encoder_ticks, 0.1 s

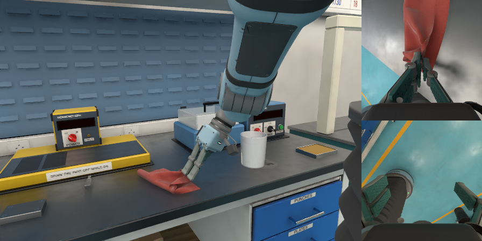R joints 68 21 46 9 -115 -16, 521 -387 245, 0 0 -100, 0 -100 0, 120. L joints 47 14 33 -23 -92 57, 428 453 44, -28 49 -82, 85 -27 -45, 2. Torso joints 406. Camera -171 233 339, 90 37 -21, 37 -93 -4
2823,2292,2569,2146,738,1862,120,2583,2212,2418,1788,1006,2696,2,406

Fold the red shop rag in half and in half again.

2823,2292,2571,2146,737,1863,120,2539,2197,2470,1784,1005,2685,1,406
